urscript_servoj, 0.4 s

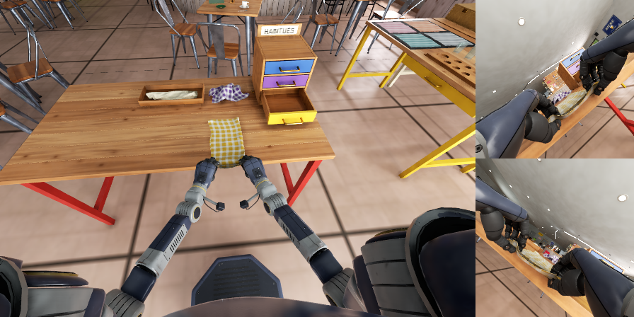R joints -82 -10 59 75 13 17 -4, 537 -72 7, 72 26 -64, 60 21 77, 0, tips 15 42 125, 21 58 125, 3 55 128, -12 49 122, -27 51 110. L joints -94 -10 66 74 27 17 -16, 538 48 7, 71 -26 -65, -61 23 -76, 0, tips 17 -44 121, 21 -58 126, 5 -55 125, -13 -51 122, -28 -52 110. Torso joints 591. Base. Head -6 54. Camera 104 -7 663, 58 -6 -81, -10 -100 0
servoj([-1.4273, -0.1683, 1.0218, 1.3036, 0.2185, 0.3044, -0.0620]) # right
rq_move(255) # right
set_thumb([0.015, 0.042, 0.125]) # right
set_index([0.021, 0.058, 0.125]) # right
set_middle([0.003, 0.055, 0.128]) # right
set_ring([-0.012, 0.049, 0.122]) # right
set_little([-0.027, 0.051, 0.110]) # right
servoj([-1.6476, -0.1689, 1.1526, 1.2924, 0.4633, 0.2970, -0.2871]) # left
rq_move(255) # left
set_thumb([0.017, -0.044, 0.121]) # left
set_index([0.021, -0.058, 0.126]) # left
set_middle([0.005, -0.055, 0.125]) # left
set_ring([-0.013, -0.051, 0.122]) # left
set_little([-0.028, -0.052, 0.110]) # left
set_torso([0.591])
set_base([0.000, 0.000, 0.0000])
set_head([-0.0979, 0.9493])

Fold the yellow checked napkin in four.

servoj([-1.3814, -0.1763, 0.9787, 1.3511, 0.2440, 0.2650, -0.0840]) # right
rq_move(254) # right
set_thumb([0.016, 0.054, 0.121]) # right
set_index([0.020, 0.055, 0.124]) # right
set_middle([0.004, 0.048, 0.125]) # right
set_ring([-0.012, 0.048, 0.121]) # right
servoj([-1.5718, -0.1694, 1.0890, 1.3446, 0.4923, 0.2564, -0.3246]) # left
set_thumb([0.018, -0.063, 0.113]) # left
set_index([0.020, -0.040, 0.119]) # left
set_middle([0.005, -0.047, 0.121]) # left
set_ring([-0.012, -0.050, 0.122]) # left
set_little([-0.028, -0.051, 0.110]) # left
set_base([0.000, 0.000, 0.0002])
